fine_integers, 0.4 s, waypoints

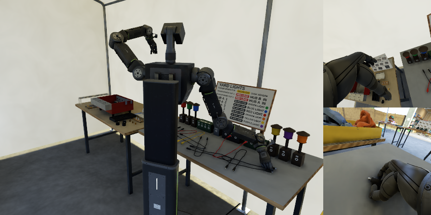R 151 -648 820, 1 -50 -87, -100 -2 0, 15, tips 14 20 90, 14 59 91, 5 37 62, -8 34 55, -17 32 50. L 480 305 1501, 0 0 -100, -100 0 0, 81, tips 13 10 103, 18 -89 104, 3 -90 105, -11 -90 102, -24 -88 86. Base. Camera -1211 -461 1570, 89 37 -28, 38 -92 0
15054,-64827,82047,19475,-19140,5256,1509,1422,1998,9046,1406,5868,9127,532,3666,6242,-822,3424,5545,-1746,3236,5015,47979,30517,150090,22211,-22200,-6,8060,1266,1036,10330,1775,-8905,10425,335,-8955,10525,-1056,-9011,10210,-2365,-8789,8573,0,0,0

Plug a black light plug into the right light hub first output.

15036,-64823,81883,19477,-19139,5256,1174,1422,2348,9046,1406,5568,9127,534,3680,6196,-823,3426,5542,-1726,3236,5029,47980,30525,150089,22216,-22205,8,8060,1266,1036,10330,1775,-8905,10425,335,-8955,10525,-1056,-9011,10210,-2365,-8789,8573,0,-2,0
